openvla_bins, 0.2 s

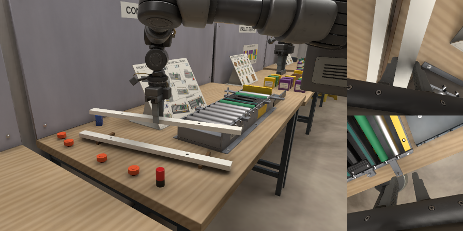R 553 -244 1230, -1 94 33, 73 -22 65, 30. L -55 9 857, 0 94 33, 35 -31 89, 31. Base. Camera 1214, 1 -95 -33

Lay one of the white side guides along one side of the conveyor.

128 128 128 128 128 128 69 154 104 148 127 100 119 0 128 128 128
